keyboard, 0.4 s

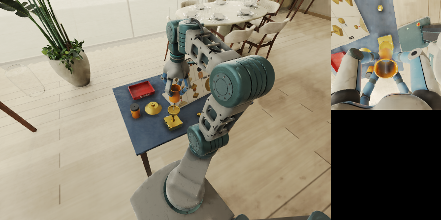R 46 450 507, 0 100 0, -54 0 -84, 50, tips 0 -34 156, 34 0 157, 0 34 157, -34 0 157. Base. Camera 744, 0 77 64, 100 0 0

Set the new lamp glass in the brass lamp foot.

> f57 x15
